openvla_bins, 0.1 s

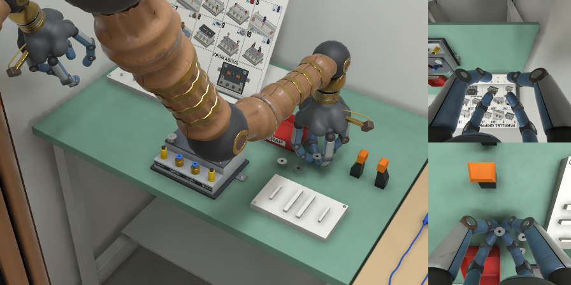R 252 32 1600, 0 75 66, -98 13 -15, 19, tips 0 -19 178, 19 0 178, 0 19 178, -19 -1 178. L -336 -181 1542, 26 41 87, -94 33 12, 50, tips 0 35 179, 35 0 179, 0 -35 179, -34 0 179. Base. Camera 1102, 0 -75 -66

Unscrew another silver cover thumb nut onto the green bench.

128 129 128 128 128 128 4 128 128 128 128 128 128 128 128 128 128 128 128 128 128 128 128 128 128 64 128 128 128 128 128 128 128 128 128 128 128 128 128 128 128
